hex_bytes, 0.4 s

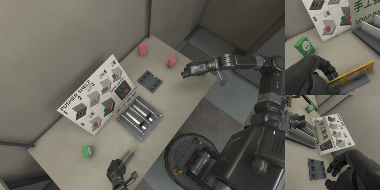R 263 803 446, -36 90 24, -92 -30 -25, 13, tips 15 33 124, 24 61 125, 6 61 125, -10 41 66, -22 39 59. L -117 947 -48, 20 95 23, 76 0 -65, 18, tips 15 -30 124, 24 -64 126, 6 -63 125, -10 -40 66, -21 -39 59. Base. Camera 995, 0 93 37, 100 0 0

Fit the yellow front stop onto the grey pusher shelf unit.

800800800800800800DDD800800800800800800800800800800800800800800800800800800800800800F6D8017A380080288C7F6800869801800800800800800800800800800
